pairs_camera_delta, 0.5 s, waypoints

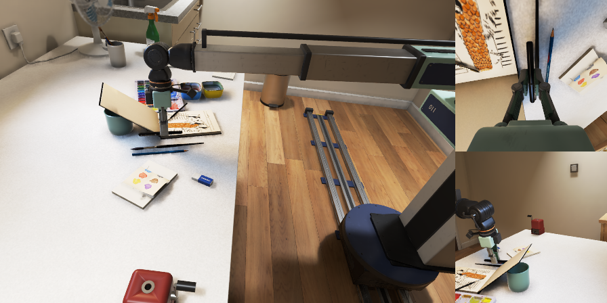R -205 -70 860, -4 88 47, 26 46 -85, 11. Camera 564, 9 -77 -63

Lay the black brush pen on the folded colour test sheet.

position x=-8 y=+66 z=-114 rotation rx=+10.1 ry=-28.1 rz=-16.9 grip=-10
